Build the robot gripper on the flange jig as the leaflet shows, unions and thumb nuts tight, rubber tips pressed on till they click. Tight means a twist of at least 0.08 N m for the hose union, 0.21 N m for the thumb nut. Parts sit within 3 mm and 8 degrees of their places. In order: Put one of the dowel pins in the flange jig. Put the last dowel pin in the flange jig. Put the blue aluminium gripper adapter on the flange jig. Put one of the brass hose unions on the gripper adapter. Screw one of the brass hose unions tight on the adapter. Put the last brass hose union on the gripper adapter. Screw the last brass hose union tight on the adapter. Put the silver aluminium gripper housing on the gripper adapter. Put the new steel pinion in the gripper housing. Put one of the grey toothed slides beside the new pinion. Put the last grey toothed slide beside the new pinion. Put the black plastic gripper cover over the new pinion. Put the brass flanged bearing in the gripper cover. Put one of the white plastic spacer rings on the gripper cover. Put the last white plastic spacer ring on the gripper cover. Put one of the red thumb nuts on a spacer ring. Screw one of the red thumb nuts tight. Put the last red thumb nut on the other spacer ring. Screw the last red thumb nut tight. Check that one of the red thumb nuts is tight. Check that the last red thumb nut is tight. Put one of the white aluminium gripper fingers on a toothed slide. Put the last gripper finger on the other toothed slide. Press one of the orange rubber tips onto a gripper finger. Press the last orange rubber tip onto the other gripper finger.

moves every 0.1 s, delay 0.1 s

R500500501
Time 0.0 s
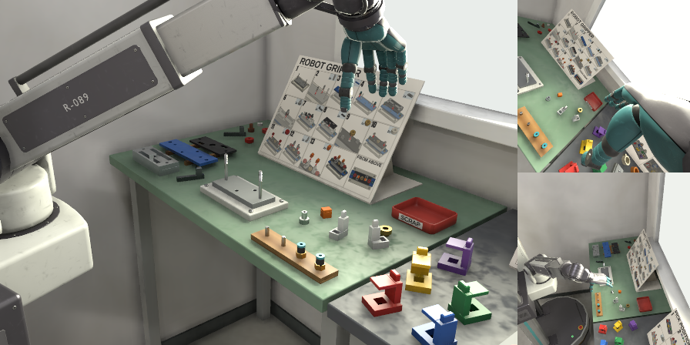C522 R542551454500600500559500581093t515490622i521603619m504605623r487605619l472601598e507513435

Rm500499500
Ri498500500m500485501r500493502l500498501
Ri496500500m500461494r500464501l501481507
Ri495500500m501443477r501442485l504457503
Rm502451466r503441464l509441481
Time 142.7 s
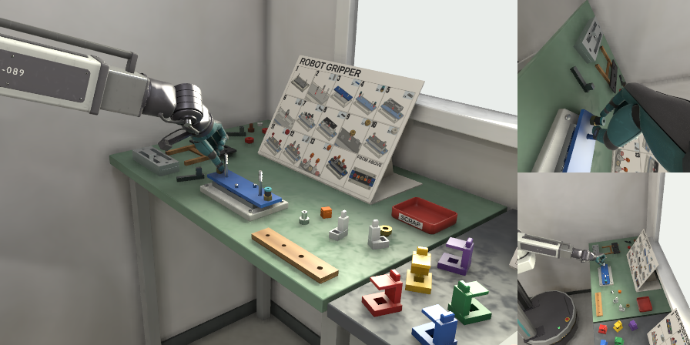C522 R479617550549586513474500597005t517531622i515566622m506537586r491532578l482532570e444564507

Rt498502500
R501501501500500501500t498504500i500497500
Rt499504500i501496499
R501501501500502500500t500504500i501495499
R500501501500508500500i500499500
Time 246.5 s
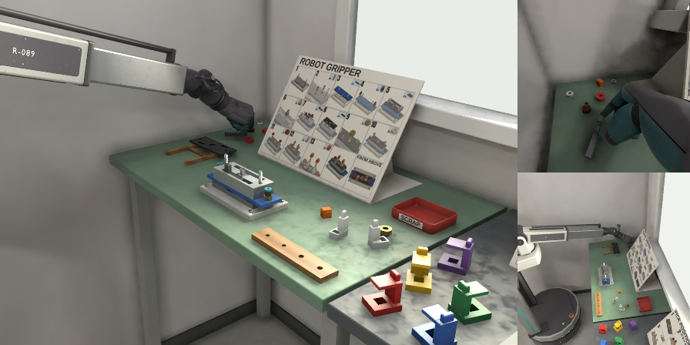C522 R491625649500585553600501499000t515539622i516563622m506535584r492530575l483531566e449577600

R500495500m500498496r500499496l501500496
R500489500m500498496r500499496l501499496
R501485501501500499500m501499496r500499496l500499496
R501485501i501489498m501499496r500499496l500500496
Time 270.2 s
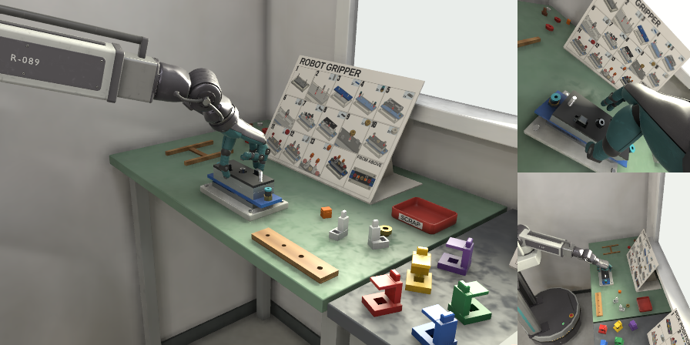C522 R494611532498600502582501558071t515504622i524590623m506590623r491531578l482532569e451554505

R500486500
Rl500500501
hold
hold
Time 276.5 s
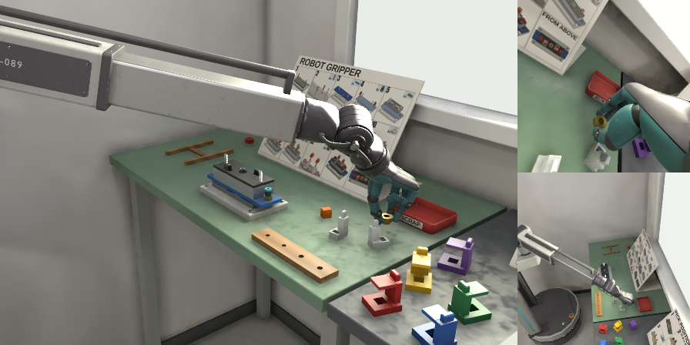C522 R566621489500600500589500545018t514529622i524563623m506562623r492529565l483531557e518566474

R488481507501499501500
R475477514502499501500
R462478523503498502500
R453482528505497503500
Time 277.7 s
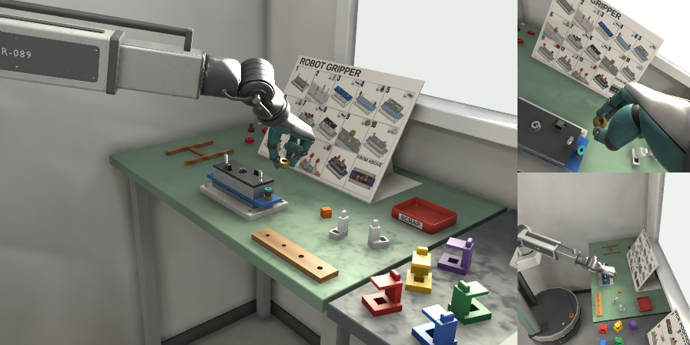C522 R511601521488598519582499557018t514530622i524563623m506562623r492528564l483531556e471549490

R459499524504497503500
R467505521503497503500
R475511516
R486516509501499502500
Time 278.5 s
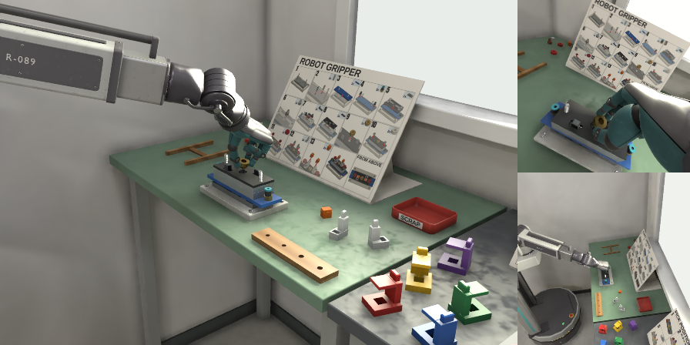C522 R494608530484596522580500560018t514530622i524563623m506562623r492528564l483531556e459555495

hold
R501502500501500501500
R502504500502500502500
R502504501
R501503501
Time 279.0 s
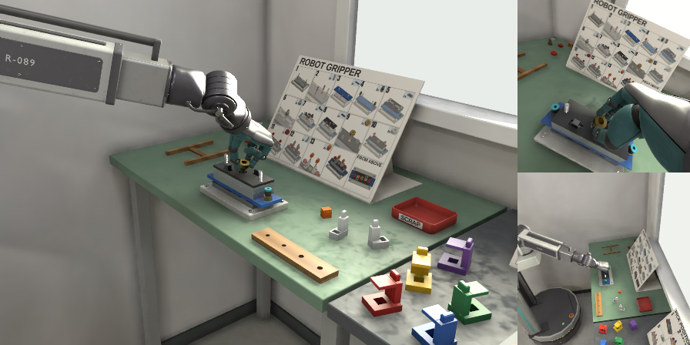C522 R495609531482595524580500560018t514530622i524563623m506562623r492528564l483531556e460556494

R500502501
R499501502
R498501503
R498501503
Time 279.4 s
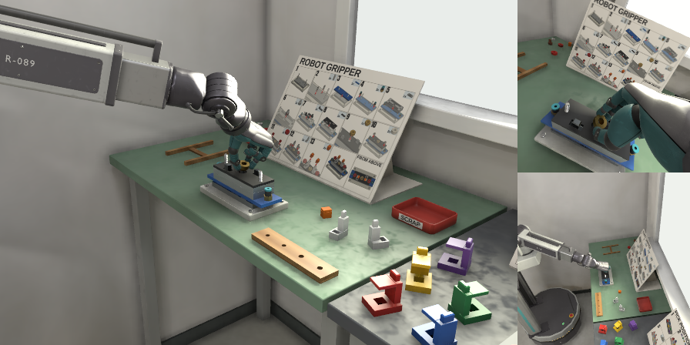C522 R494609531482595524580500560018t514530622i524563623m506562623r492528564l483531556e459556495

hold
R500501502499500499500t502511497i499493499m500496499
R499501503494500495500
R498500504489500491500
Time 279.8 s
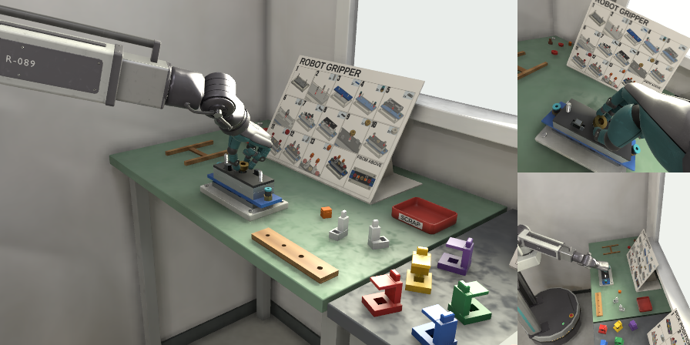C522 R494610531485597521580500560018t514529622i524563623m506562623r492528564l483531556e458556496

R498500504486500489500t502514496m500495498
R498500504486500490500t502515495i499492498m500494497
R499500503491500493500t503517494m500493497
R500501502496500497500i498491498
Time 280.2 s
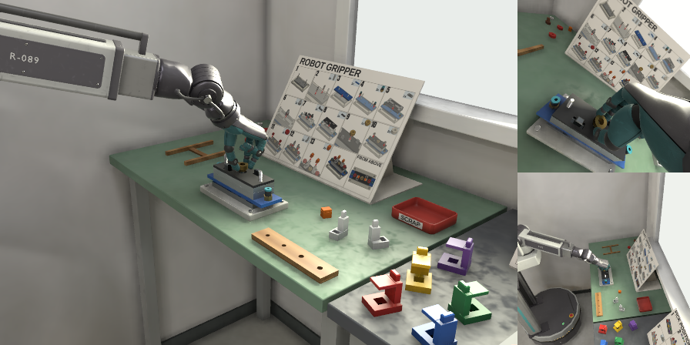C522 R494610532498600503580500560018t514530622i524563623m506562622r492528564l483531556e452554503

Rt502512497i498494499m500496499
Rt502511497i499493499
hold
Rm500495498
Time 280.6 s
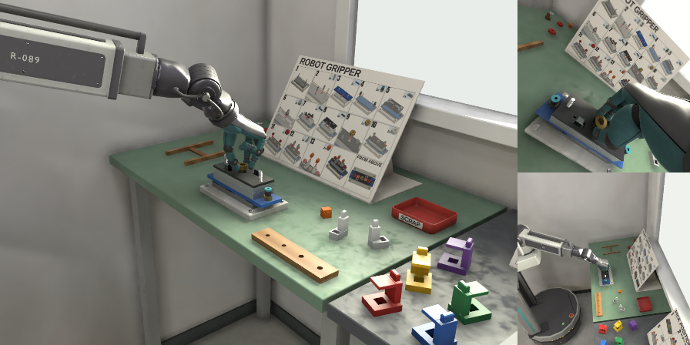C522 R494610532498600502580500560018t514529622i524563623m506562623r492528564l483531556e451554504

R501500500
hold
R501501500
R501503500
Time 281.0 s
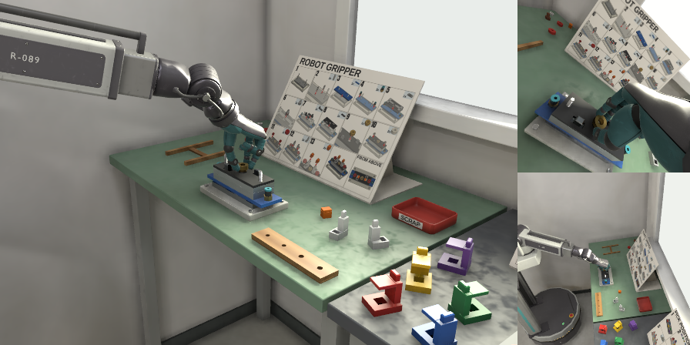C522 R494610532498600502580500560018t514529622i524563623m506562623r492528564l483531556e452554504

R501503500
R500503501
R500503501
R501503501t502513496
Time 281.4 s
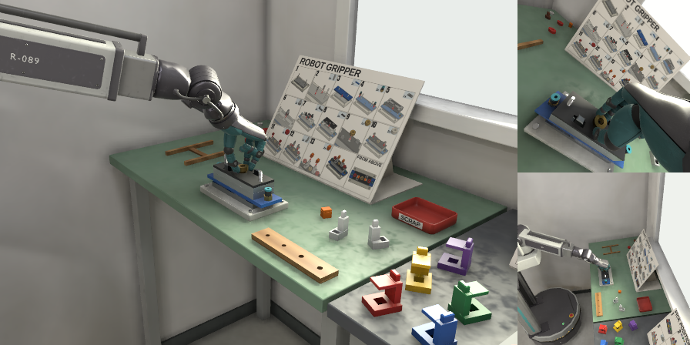C522 R494611532499600503580500560018t514529622i524563623m506562622r492528564l483531556e452555504

Rt503515495i498492498m500495498
Rt503516495
Rt503517495i498491498m500494498
R501502500501500501500
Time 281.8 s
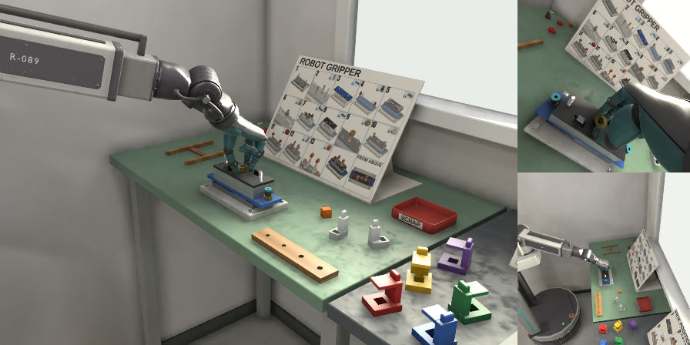C522 R494611532498600502580500560018t515529622i524563623m506561622r492528564l483531556e452555504

R502502499503500505500
R503502499505500509500
R502502500503500507500
hold
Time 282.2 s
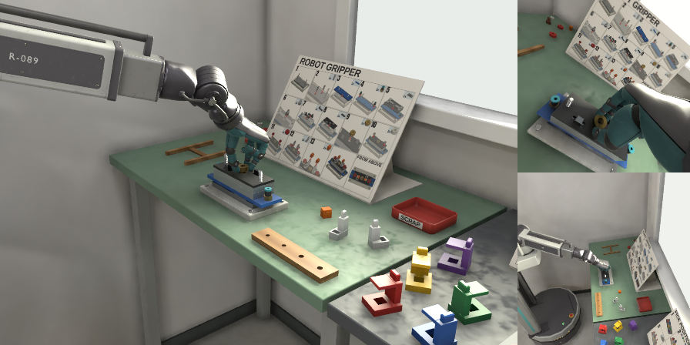C522 R494611532490599507580504560018t515529622i524562623m506561622r492528564l483531556e456555502

R500503501500500501500
R499503501
hold
hold
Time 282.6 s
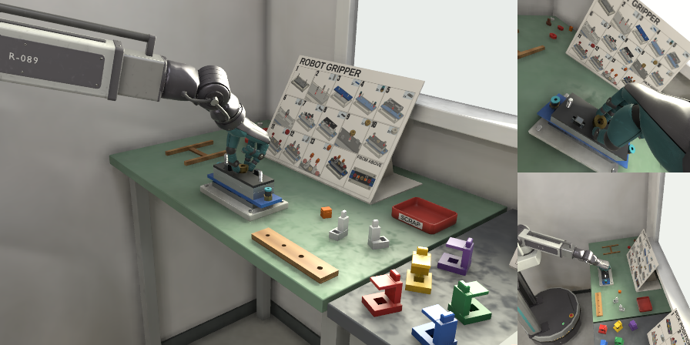C522 R494611532490599508580504560018t515529622i524562623m506561622r492528564l483531556e456555502

R500504501
hold
Rt501517494m500496499
hold
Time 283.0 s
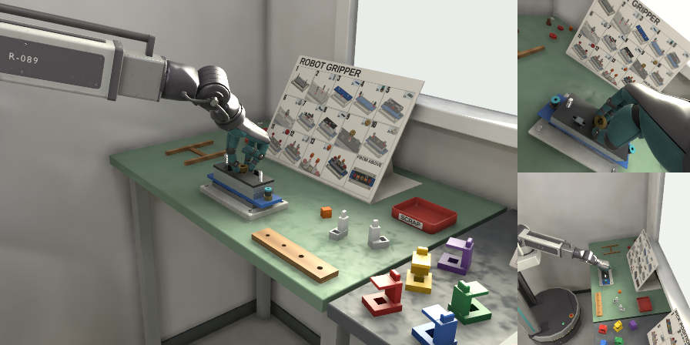C522 R494611532490599508580503560018t515529622i524562623m506561622r492528564l483531556e456555502

hold
Rt501509497i499496499m500498499r500500499
Rt501500500i500501500m500499500r500500501
Rt501500500m500501500r499500500
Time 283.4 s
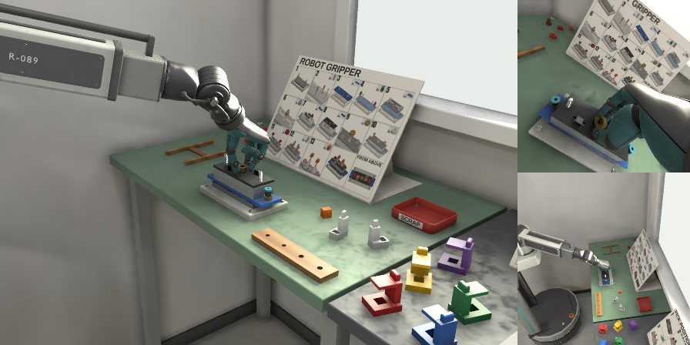C522 R494611532490599508580503560019t515527622i524563623m506561621r492528565l484531556e456555502

Rt501500500i500501500r500500499
Rt500500499m500502500r500500499
Rt500499500i500501500m500503501
Rt500496500i500505500m500507501r500500501l500500501
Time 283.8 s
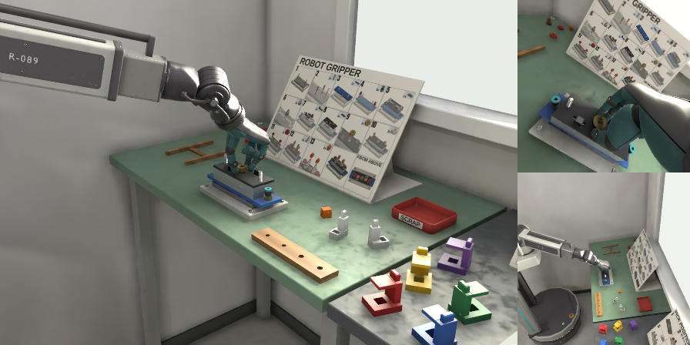C522 R494611532490599508580504560022t515526622i524564623m506561621r492528565l484531556e456555502

Rt500493500i500509500m500513502r500500504l499500506
Rt500491499i500509500m500517502r499502509l500499507
Rt500492499m500518503l500501509
R501503501t500499500m501517503r499502506l500501505
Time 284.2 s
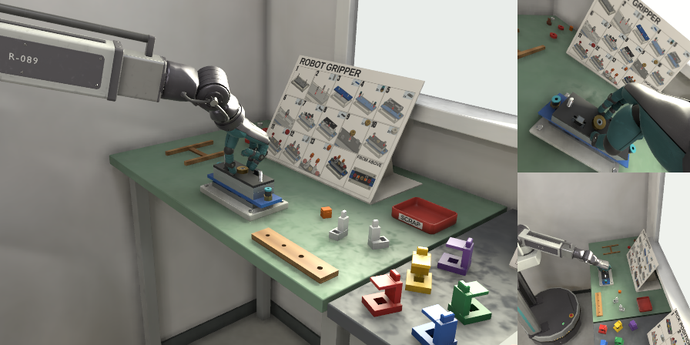C522 R494611532490599508580504560039t515518622i524574623m506570621r492530573l483530564e456555502

Rt500502500m501515503l500501503
Rr500501503l500501503
Rt500502500m500513503
R501500501l500501502
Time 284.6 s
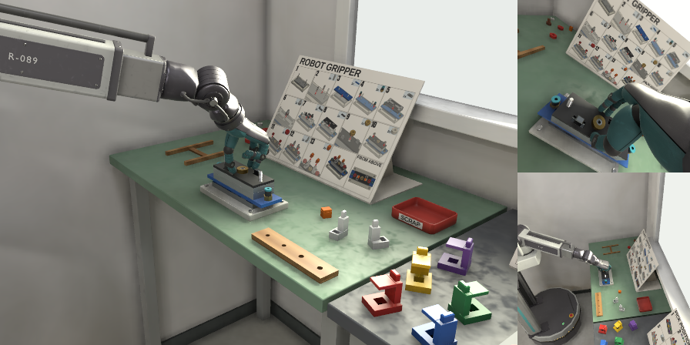C522 R494611532490599508580503560041t515520622i524574623m506577622r491531578l483531568e456555502

R501494501m500512503l500501502
R501487501m500497500l500501502
R500482500m500490499l500501502
R500485500m500490499l500500502
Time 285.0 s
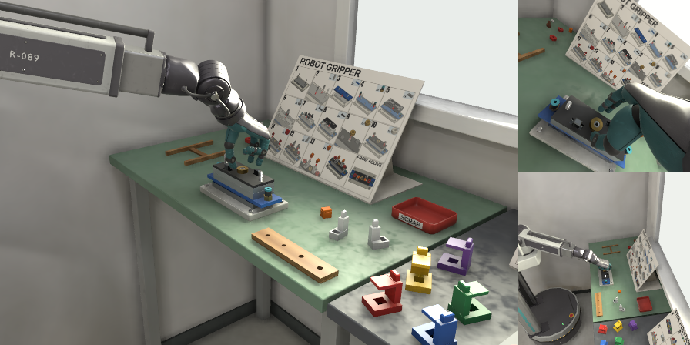C522 R494606532489599507580504560042t515520622i524574623m506580624r491531578l482532569e456551502

hold
hold
R501500501
hold
Rt500499500i499502500
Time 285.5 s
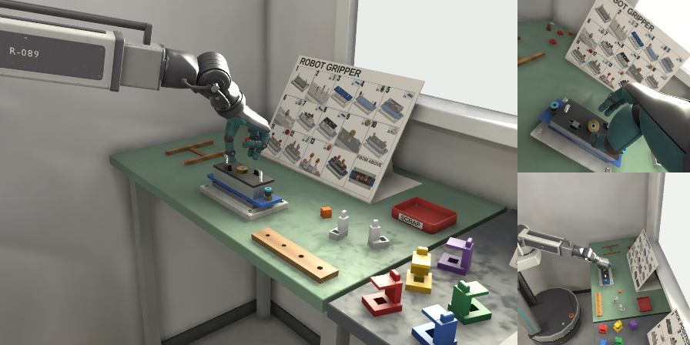C522 R494604532489599508580504560039t515520622i524574623m506575623r491532579l482532570e456549502

Rt500493501i498509500m499491496
Rt500482502i496519499m499476487
Rt500476501i495524497m499470478
Rt500478499i494519496m500474471
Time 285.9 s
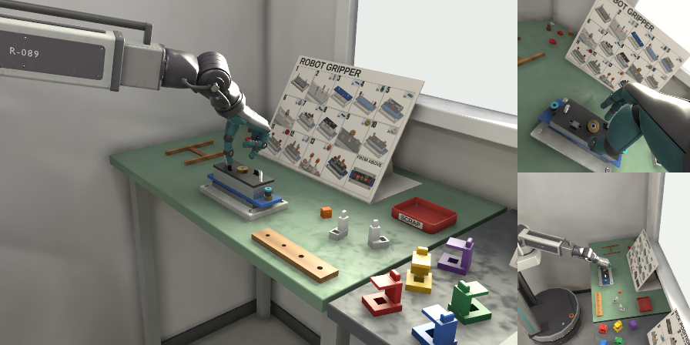C522 R494604532489599508580504560054t515504624i520593622m505552610r491532579l482532570e456549502

Rm501486481
Rm501494490
Rm501498494
hold
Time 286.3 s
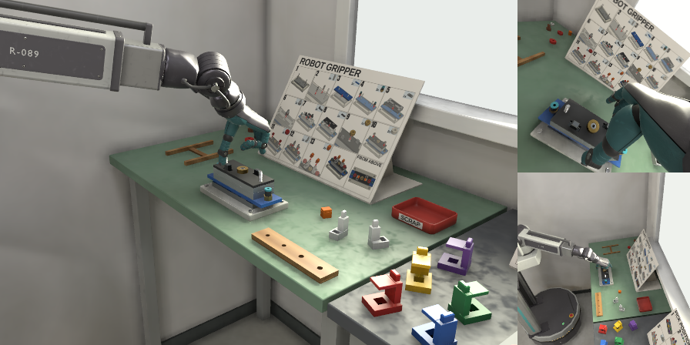C522 R494604532489599508580504560065t515490622i516603619m506537590r491532579l482532570e456549502

B504499500
B514496500
B528492500
B542488499
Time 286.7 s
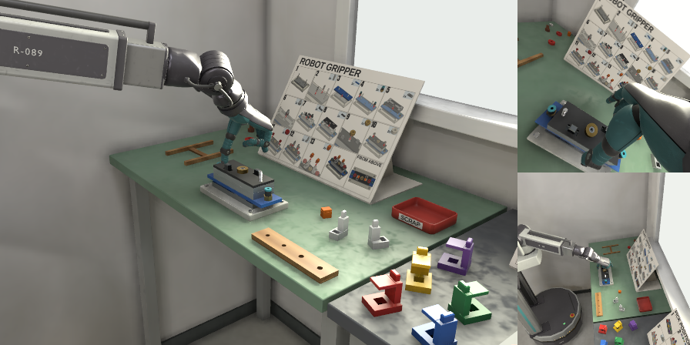C522 R501604537490599508580504560065t515490622i516603619m507537587r491532579l482532570e461549506

B550485499
B553484499
B552485499
B545487500
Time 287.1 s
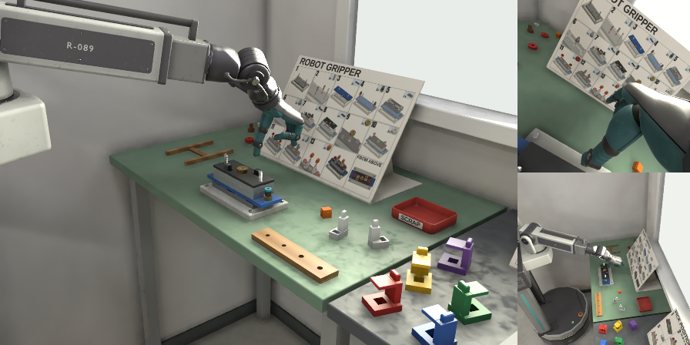C522 R518605549489599507580504560065t515490622i516603619m507537587r491532579l482532570e479549519

B535489500
B521493500
hold
hold
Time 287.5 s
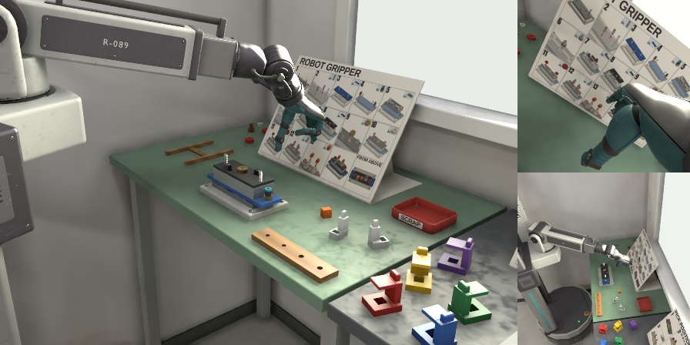C522 R526605555489599507580504560065t515490622i516603619m507537587r491532579l482532570e487549525

hold
hold
R501501501
hold
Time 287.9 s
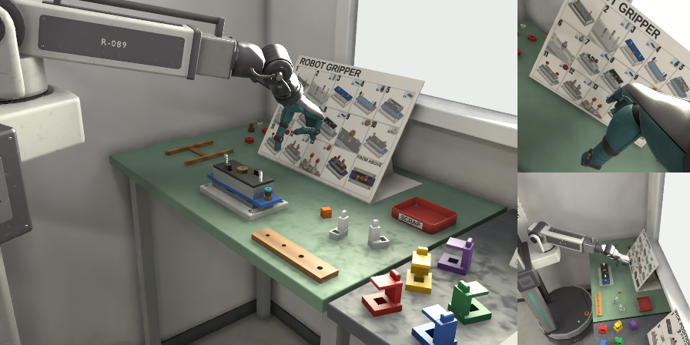C522 R526605555489599508580504560065t515490622i516603619m507537587r491532579l482532570e487549525

hold
R500488502t500503500i499497501
R500474504t500506500i499494502
R499461508501499500500t500509500i499492502
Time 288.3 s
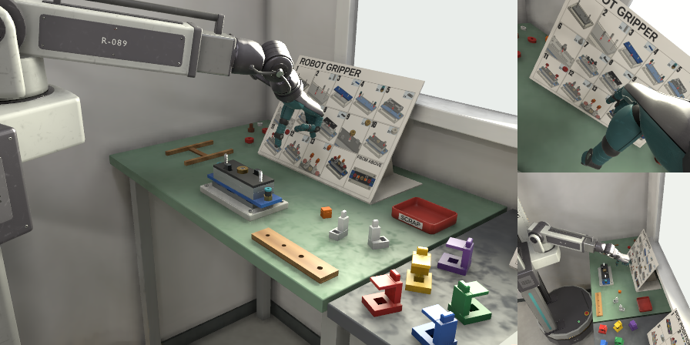C522 R525599556489599508580504560060t515494622i515600620m507537587r491532579l482532570e487545526

R498455514501499501500t500510500i500491502
R496455527501499501500t500509497i500491498
R494461540501498501500t500511490i500491493
R492474551502498501500t500510488i500491488
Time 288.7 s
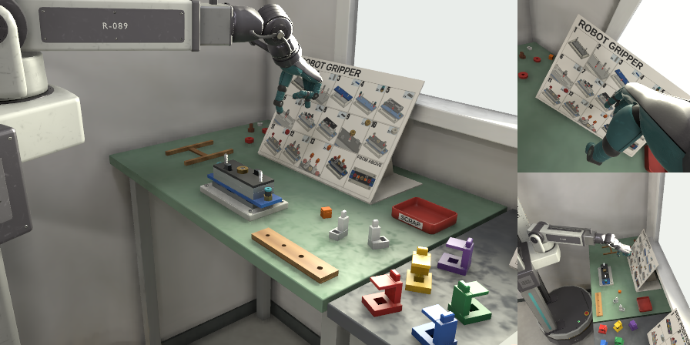C522 R523579569488599509579504562037t515509616i515586617m507537587r491532578l482532570e486530534

R492487557502498501500t501508489i501491487
R491495559502498501500t501508492i501490491
R490499560503498501500t502509494i502490495
R489501561503498501500t501510496i501491498
